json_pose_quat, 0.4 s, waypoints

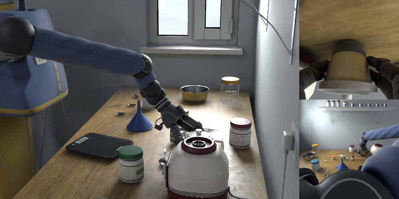R 964 -353 53, 69 -13 -71, 19 98 0, 72, tips 0 -50 176, 15 44 178, -15 46 178. Base. Camera 1187 -1564 618, -30 91 -30, 95 31 -2
{"arm": {"position": [0.964, -0.353, 0.053], "rotation": [0.377, 0.086, 0.922, -0.035], "gripper": 0.072, "thumb": [0.000, -0.050, 0.176], "index": [0.015, 0.044, 0.178], "middle": [-0.015, 0.046, 0.178]}, "base": [0.000, 0.000, 0.000]}

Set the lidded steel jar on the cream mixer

{"arm": {"position": [0.963, -0.352, 0.098], "rotation": [0.378, 0.087, 0.921, -0.035], "gripper": 0.058, "thumb": [0.000, -0.018, 0.169], "index": [0.015, 0.019, 0.173], "middle": [-0.015, 0.021, 0.173]}, "base": [0.000, 0.000, -0.001]}
